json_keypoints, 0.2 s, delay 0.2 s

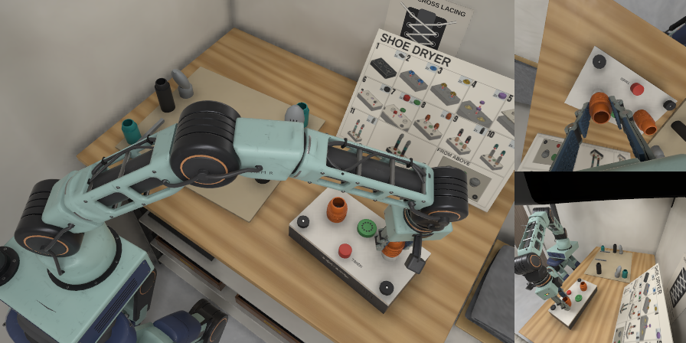R 378 -525 915, 19 13 -97, -54 84 1, 41. Base. Camera -115 -528 1746, 49 33 -81, 52 -86 -4
{"arm": {"points": [355.1, -540.0, 1032.1, 394.2, -550.5, 915.0, 361.1, -499.0, 915.4]}, "base": [0.0, 0.0, 0.000]}

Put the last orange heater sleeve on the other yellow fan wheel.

{"arm": {"points": [355.7, -540.8, 1028.5, 391.9, -547.0, 911.6, 364.8, -504.9, 911.7]}, "base": [-0.1, -0.1, 0.000]}
